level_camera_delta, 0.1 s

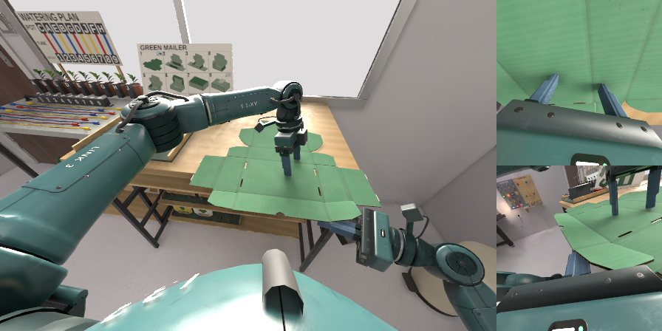R 178 363 197, -87 16 46, 47 1 88, 0. L 140 351 386, 22 96 -14, 50 1 86, 76. Base. Head 8 43. Camera 368, 0 68 73, 100 0 0

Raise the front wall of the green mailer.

R501477509493499485500 L499511500501500500501 B500500500 E499500
